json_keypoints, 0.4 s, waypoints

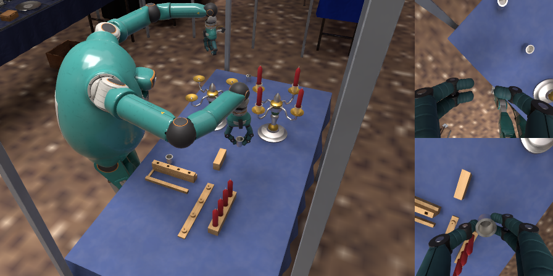R 468 -325 949, 4 0 -100, 99 -16 4, 19, tips 0 -17 145, 12 20 146, -12 19 146. L 545 389 966, 0 0 -100, 12 -99 0, 30, tips 0 24 129, 12 -23 130, -12 -23 130. Base. Camera 98 -1309 1883, 18 73 -66, 97 -25 -2
{"right": {"points": [463.2, -325.3, 1069.0, 449.2, -321.8, 948.3, 487.8, -328.0, 949.9], "thumb": [0.0, -17.1, 144.6], "index": [11.5, 19.7, 146.1], "middle": [-11.5, 18.5, 146.2]}, "left": {"points": [544.8, 389.2, 1086.4, 548.3, 363.7, 966.5, 542.0, 413.7, 966.3], "thumb": [0.0, 24.4, 129.5], "index": [11.5, -22.9, 130.4], "middle": [-11.5, -23.3, 130.5]}, "base": [0.0, 0.0, 0.000]}

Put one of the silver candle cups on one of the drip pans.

{"right": {"points": [445.9, -212.2, 1120.5, 436.7, -213.5, 1000.3, 459.7, -206.3, 1000.8], "thumb": [0.0, 5.2, 134.1], "index": [11.5, 1.4, 139.1], "middle": [-11.5, -0.6, 138.4]}, "left": {"points": [544.9, 389.5, 1086.2, 548.4, 364.0, 966.3, 542.1, 413.8, 966.1], "thumb": [0.0, 24.2, 129.4], "index": [11.5, -22.6, 130.3], "middle": [-11.5, -23.0, 130.4]}, "base": [0.2, 0.2, 0.000]}
